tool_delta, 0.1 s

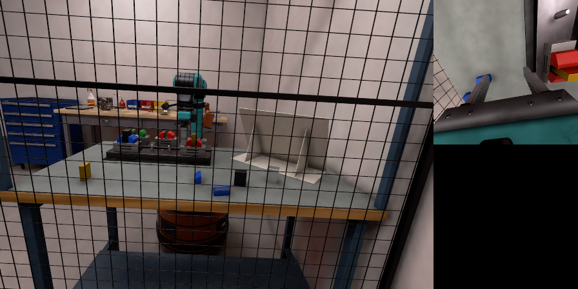R -122 209 850, 0 100 0, -7 0 100, 73. Base. Camera 346, 1 25 97, 100 -6 0

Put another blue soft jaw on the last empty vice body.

R472446508501500498500 B500500500
